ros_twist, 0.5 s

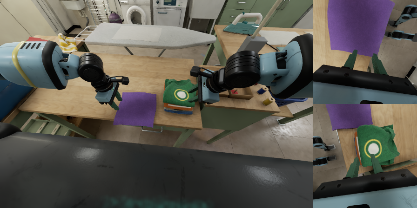R 463 -118 958, 26 34 -90, 96 0 28, 34. L 429 220 898, 0 -10 -99, -100 0 0, 44. Base. Head 6 57. Camera 170 6 1326, 54 5 -84, 10 -100 0

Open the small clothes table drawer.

right_twist: {linear: {x: 0.000, y: 0.000, z: 0.000}, angular: {x: 0.00, y: 0.00, z: 0.00}}
right_gripper: {position: 0.034}
left_twist: {linear: {x: 0.058, y: -0.049, z: 0.000}, angular: {x: 0.00, y: 0.00, z: 0.00}}
left_gripper: {position: 0.044}
cmd_vel: {linear: {x: -0.057, y: 0.050}, angular: {z: 0.000}}
head: {pan: 0.00, tilt: 0.00}
